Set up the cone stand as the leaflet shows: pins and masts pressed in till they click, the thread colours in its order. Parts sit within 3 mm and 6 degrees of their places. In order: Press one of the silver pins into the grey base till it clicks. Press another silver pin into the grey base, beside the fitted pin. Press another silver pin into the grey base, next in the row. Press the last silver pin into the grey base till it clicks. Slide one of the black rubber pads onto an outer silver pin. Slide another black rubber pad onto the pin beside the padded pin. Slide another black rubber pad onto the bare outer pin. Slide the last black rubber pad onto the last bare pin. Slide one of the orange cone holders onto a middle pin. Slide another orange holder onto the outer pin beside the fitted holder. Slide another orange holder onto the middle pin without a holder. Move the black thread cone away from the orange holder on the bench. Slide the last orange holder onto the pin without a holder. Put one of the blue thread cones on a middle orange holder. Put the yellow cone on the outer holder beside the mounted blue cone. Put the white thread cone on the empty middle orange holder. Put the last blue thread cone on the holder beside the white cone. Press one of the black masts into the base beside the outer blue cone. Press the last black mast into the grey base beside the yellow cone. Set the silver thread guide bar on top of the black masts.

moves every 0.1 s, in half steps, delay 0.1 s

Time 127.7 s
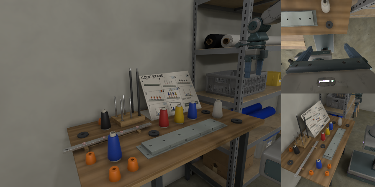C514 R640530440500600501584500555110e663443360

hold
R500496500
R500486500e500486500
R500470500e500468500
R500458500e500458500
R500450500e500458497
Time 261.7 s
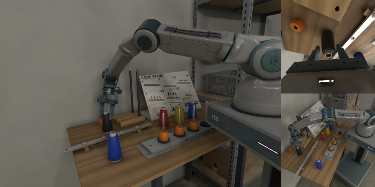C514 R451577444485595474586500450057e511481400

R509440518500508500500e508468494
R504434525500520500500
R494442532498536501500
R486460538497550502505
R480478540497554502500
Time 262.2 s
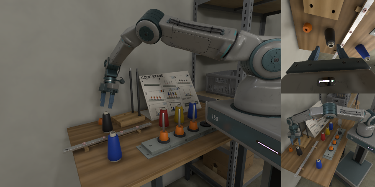C514 R451562450479595477575500433057e513474399

R474496539497554502500
R472514543496554505500
R473536548498554507500
R476558548497554510500
R480572540498550514500
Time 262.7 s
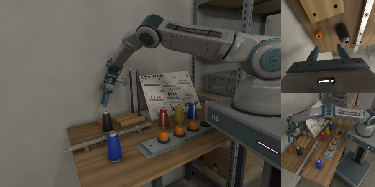C514 R444566462466593488533499405062e513477403

R486578535500544517500e492538506
R495566526500536517500
R500548517499524516500
R503524510501512512500
R502510506
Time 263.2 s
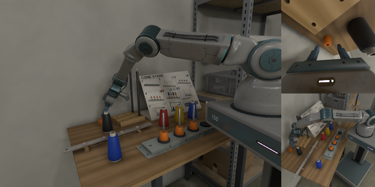C514 R442582469451587499500500400062e512486406

hold
hold
hold
R500500497
hold
hold
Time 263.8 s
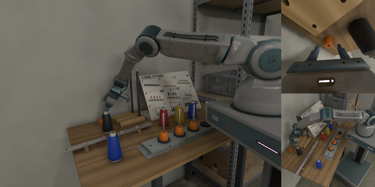C514 R442582470450587500500500400062e512486407

hold
R496506501
R492514499
R485524496
R480528497
R479534498
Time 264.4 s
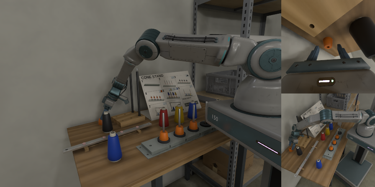C514 R439586469450587500500500400062e512489407

R480532500
R486526501
R491518502
R496508501
hold
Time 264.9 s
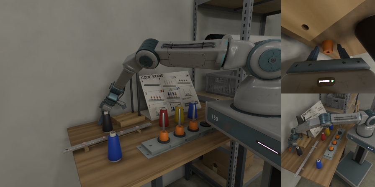C514 R435593469450587500500500400062e511498409

hold
R500500500498500501460
R500500500498500501460
R500500500500500500460
R499500498500500500490
R500492500500500500490
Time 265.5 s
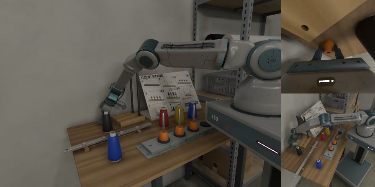C514 R435593469450586500500500400038e511498410

R501480502500500500490
R499466498
R501458494
R501460494
R501468494
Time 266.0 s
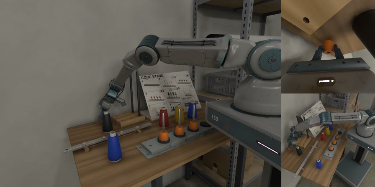C514 R435587469450586500500500400038e511493408

R502480496
hold
hold
hold
R500486497
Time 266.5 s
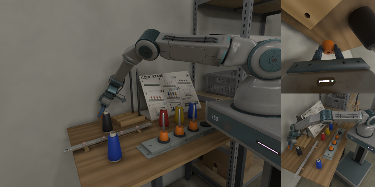C514 R435582468450587500500500400038e511489407

R502468493e498478484
R510440487
R520418480502498499500
R536406475500496497500
R551410472499494496500
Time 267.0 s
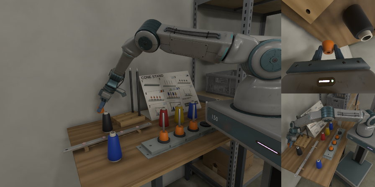C514 R438571465450586500500500400038e512479402

R567422470499494496500
R583436468499492496500e534414465
R595454466498490497500e538422471
R603470470499490496500
R608484474500488497500
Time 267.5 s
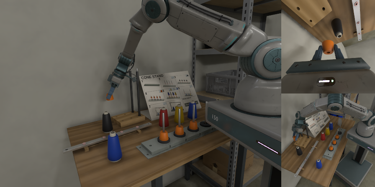C514 R457551457452588497507500400038e521455393

R611492474500486497500
R610498477499486496500
R611500482498484497500
R614500485499482498500e538466511
R613498488499482498500
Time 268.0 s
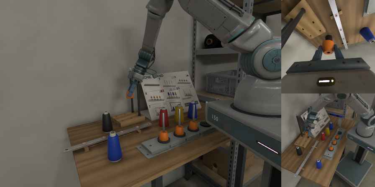C514 R486549450454588491519500402038e533440393

R612496489499482498500
R614494495500480500500
R615494496500478500500
R613494498498476501500
R612494499498474501500
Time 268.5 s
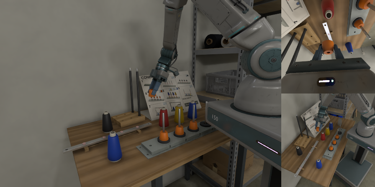C514 R516548448456588484536500407038e545432398

R612494499498474501500
R613496498498474501500
R615498496498474501500e528502537
R614500495498472501500e524506539
R615504494498472501500e525508544
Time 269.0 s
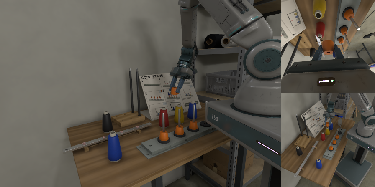C514 R546547447460587473557501418038e554430407

R615508494497470500500
R614514492497466500500
R604522492497464500500
R591526494500466500500
R569522498500474500500
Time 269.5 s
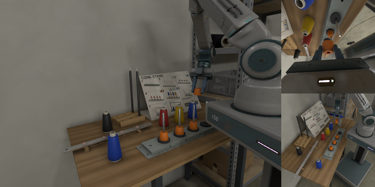C514 R576550445468586461578500438038e561433420

R544518499500482500500
R522510499500490497500
hold
hold
hold
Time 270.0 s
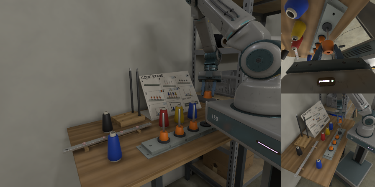C514 R586553444475587457586500450038e563437426

hold
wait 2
R496500491
R490502480
R485502474
R485502474
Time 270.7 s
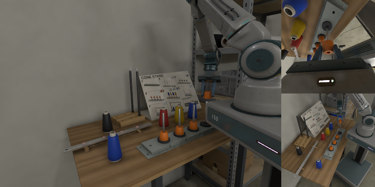C514 R585554442475587457586500450038e563436424

R488504477
R492506483
R497506492
R499508498
R500514500
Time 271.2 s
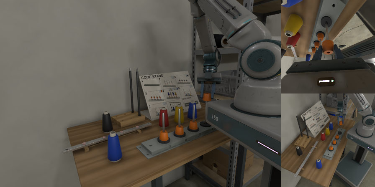C514 R583555437475587457586500450038e562435422

R500522500
R500540500
R500558500
R500576500501500502500e488558554
R501584502
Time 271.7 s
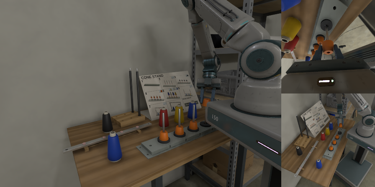C514 R582564437475587456586500450038e560441429

R501580502
R502570499
R502552499
R500534500
R500518500
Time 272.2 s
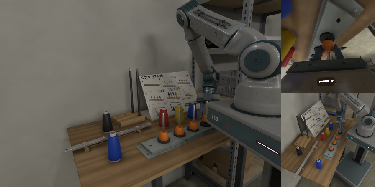C514 R583583437474587457586500450038e559456442

hold
R500502500
hold
hold
hold
